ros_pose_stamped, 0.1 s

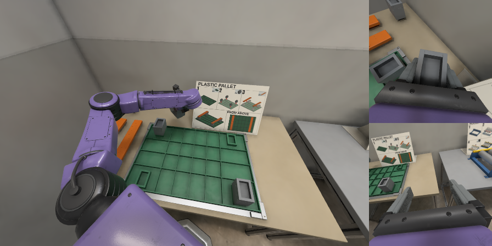R 300 -474 257, 84 37 -39, 43 -90 5, 94. L 575 417 152, 27 66 -70, 93 -37 0, 60. Base. Head 34 46. Camera 117 46 621, 58 39 -72, 56 -83 0
right_pose: {position: {x: 0.2999, y: -0.4736, z: 0.2571}, orientation: {x: -0.811, y: -0.196, z: -0.543, w: 0.100}}
right_gripper: {position: 0.0940}
left_pose: {position: {x: 0.5752, y: 0.4173, z: 0.1524}, orientation: {x: -0.764, y: -0.516, z: -0.320, w: 0.217}}
left_gripper: {position: 0.0599}
base: {forward: 0.0000, left: 0.0000, turn_left: 0.000}
head: {pan: 0.599, tilt: 0.800}

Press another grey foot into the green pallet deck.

right_pose: {position: {x: 0.2998, y: -0.4738, z: 0.2570}, orientation: {x: -0.811, y: -0.196, z: -0.543, w: 0.100}}
left_pose: {position: {x: 0.5919, y: 0.3477, z: 0.1523}, orientation: {x: -0.802, y: -0.458, z: -0.331, w: 0.193}}
left_gripper: {position: 0.0498}
